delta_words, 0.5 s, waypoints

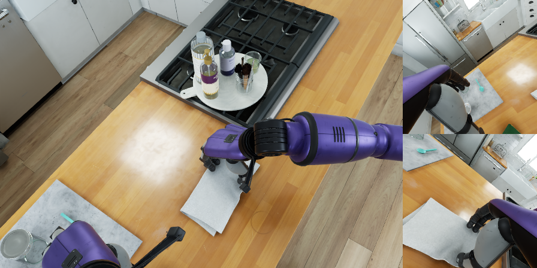R 2 1024 460, 8 100 -5, -81 10 58, 88, tips 26 27 217, 37 141 219, 7 141 219, -22 138 213, -48 141 191. L -269 748 123, 0 100 0, 82 0 -57, 168, tips 26 18 216, 37 -182 218, 7 -183 219, -22 -184 213, -49 -181 180. Camera 1060, -7 85 52, 100 9 0

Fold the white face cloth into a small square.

R up 14 tipaway 0 open 1t501498500i500498500m501498501r500502500l500502500 L away 1
